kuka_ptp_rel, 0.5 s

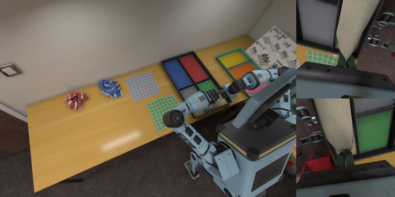R joints 147 36 -97 124 -78 85 -4, 422 -121 913, 11 0 -99, 99 0 11, 5. L joints 148 32 -98 122 -77 84 -2, 424 98 914, 11 0 -99, -99 0 -11, 5. Torso joints 292. Base. Camera 160 680 1943, 41 -22 -89, -41 -91 4

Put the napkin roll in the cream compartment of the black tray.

R: PTP_REL {A1 -1.20, A2 2.58, A3 -2.19, A4 3.88, A5 -8.88, A6 -2.36, A7 1.92}
L: PTP_REL {A1 -1.11, A2 -2.21, A3 -2.22, A4 1.80, A5 -8.78, A6 -2.75, A7 4.74}
L: GRIP(5.0)
